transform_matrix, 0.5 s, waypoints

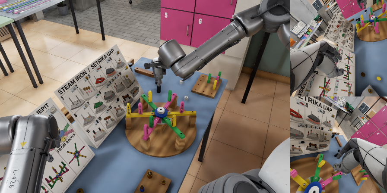R 681 58 202, 3 -2 -100, 97 -26 3, 10, tips 15 32 134, 17 69 136, 7 47 80, -11 43 71. L 484 533 244, 0 0 -100, -92 40 0, 32, tips 15 -27 134, 25 -75 135, 7 -75 135, -11 -44 71. Base. Camera -8 464 804, 68 -34 -66, -46 -89 -2
right matrix: 0.257 0.966 0.028 0.681 0.966 -0.257 -0.015 0.058 -0.007 0.031 -1.000 0.202; gripper: 0.010; thumb: 0.015 0.032 0.134; index: 0.017 0.069 0.136; middle: 0.007 0.047 0.080; ring: -0.011 0.043 0.071
left matrix: -0.400 -0.916 0.003 0.484 -0.916 0.400 -0.002 0.533 0.001 -0.003 -1.000 0.244; gripper: 0.032; thumb: 0.015 -0.027 0.134; index: 0.025 -0.075 0.135; middle: 0.007 -0.075 0.135; ring: -0.011 -0.044 0.071
base: 0.000 0.000 0.000

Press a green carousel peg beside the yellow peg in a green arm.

right matrix: -0.279 0.960 0.008 0.710 0.960 0.279 0.000 -0.126 -0.003 0.008 -1.000 0.197; middle: 0.006 0.047 0.080
left matrix: -0.400 -0.916 0.004 0.484 -0.916 0.400 0.000 0.532 -0.001 -0.003 -1.000 0.244; thumb: 0.014 -0.026 0.134; index: 0.025 -0.074 0.135; middle: 0.007 -0.076 0.135
